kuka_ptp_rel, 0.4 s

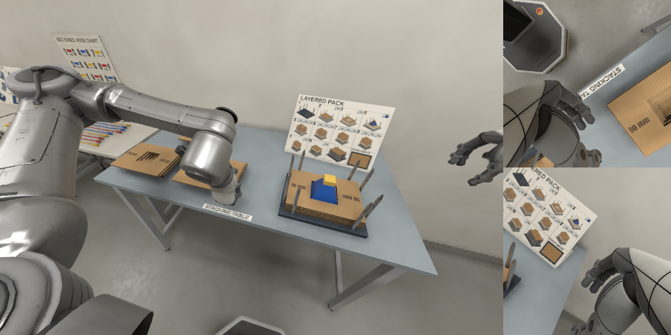R joints 57 102 -51 128 70 -58 59, 581 -434 263, 8 1 -100, 99 -8 8, 56, tips 13 15 134, 26 87 135, 7 87 135, -11 43 71. L joints 89 65 -77 137 -108 81 92, 481 167 173, 89 -4 -45, 45 -2 89, 38, tips 14 -23 134, 26 -77 135, 7 -78 135, -11 -43 71. Torso joints 698. Base. Head 14 41. Camera 136 19 554, 73 19 -66, 25 -97 0

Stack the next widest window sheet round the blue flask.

R: PTP_REL {A1 0.05, A2 -0.02, A3 0.01, A4 -0.08, A5 0.10, A6 -0.03, A7 -0.09}
R: GRIP(56.3)
L: PTP_REL {A1 -7.84, A2 16.44, A3 -3.57, A4 -2.17, A5 0.85, A6 -11.34, A7 -18.16}
L: GRIP(38.2)
